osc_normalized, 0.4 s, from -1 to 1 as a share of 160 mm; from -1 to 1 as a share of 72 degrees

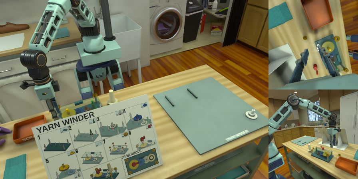R 536 -291 130, 0 0 -100, -100 7 0, 42. Base. Camera 1272 -154 740, -75 25 -61, 36 93 -6

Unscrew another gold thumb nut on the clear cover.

[-0.308, 0.463, 0.042, 0.001, 0.000, -0.564, 0.39, 0.000, 0.000, 0.000]
